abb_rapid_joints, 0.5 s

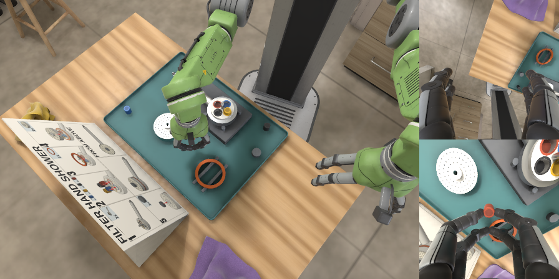R joints -1 13 42 48 133 129 14, 589 -193 88, 1 0 -100, -50 87 -1, 14, tips 18 -15 146, 18 15 146, -18 6 142, -18 -5 142. L joints -1 35 58 26 107 163 -162, 632 188 294, 0 0 -100, 0 -100 0, 126, tips 18 74 147, 18 -74 147, -18 -74 147, -18 74 147. Torso joints 807. Base. Camera 869 -19 887, -35 -15 -92, -37 93 -1
T_ROB_R: MoveAbsJ [-0.6,13.3,42.5,47.8,133.3,129.4,14.1], vmax, fine, tool0;
T_ROB_R: g_MoveTo 13.9;
T_ROB_R: Set_thumb [18.1,-14.5,146.1];
T_ROB_R: Set_index [18.4,15.3,145.8];
T_ROB_R: Set_middle [-18.4,5.8,142.4];
T_ROB_R: Set_ring [-18.4,-5.3,142.4];
T_ROB_L: MoveAbsJ [-1.0,34.5,57.7,25.5,107.1,162.5,-162.0], vmax, fine, tool0;
T_ROB_L: g_MoveTo 126.1;
T_ROB_L: Set_thumb [18.4,74.0,146.6];
T_ROB_L: Set_index [18.4,-74.1,146.5];
T_ROB_L: Set_middle [-18.4,-74.1,146.5];
T_ROB_L: Set_ring [-18.4,74.1,146.5];
Set_torso [807.2];
Set_base [0.0,0.0,0.0];

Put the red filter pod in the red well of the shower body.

T_ROB_R: MoveAbsJ [0.1,2.4,46.6,61.0,124.2,142.3,56.1], vmax, fine, tool0;
T_ROB_R: g_MoveTo 0.2;
T_ROB_R: Set_thumb [18.1,0.7,139.8];
T_ROB_R: Set_index [18.4,-5.5,136.9];
T_ROB_R: Set_middle [-18.4,-6.2,136.5];
T_ROB_R: Set_ring [-18.4,6.7,136.5];
T_ROB_L: MoveAbsJ [-1.0,34.3,57.1,26.4,107.4,162.2,-161.6], vmax, fine, tool0;
Set_torso [810.5];
Set_base [0.0,0.1,0.0];
